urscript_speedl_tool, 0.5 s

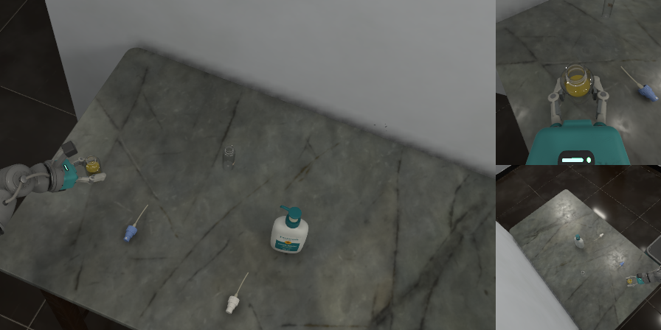R -261 1296 768, 74 47 47, 54 0 -84, 35. Camera 1379, 6 85 52, 100 -7 0

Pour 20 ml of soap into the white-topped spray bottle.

speedl(in_tool([0.006, -0.002, 0.014, 0.00, 0.00, 0.00]), a=5)
rq_move(163)
